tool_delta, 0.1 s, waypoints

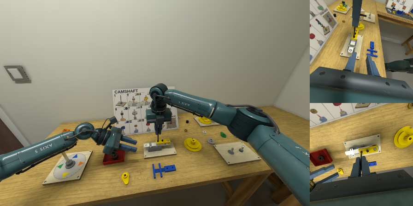R 16 360 389, 0 100 -1, 99 0 16, 5. L -96 391 331, 84 53 12, 15 0 -99, 30. Base. Camera 1315, 0 46 89, 100 0 0

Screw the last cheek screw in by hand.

R501500500500500495496 L499500501500499501500 B500500500
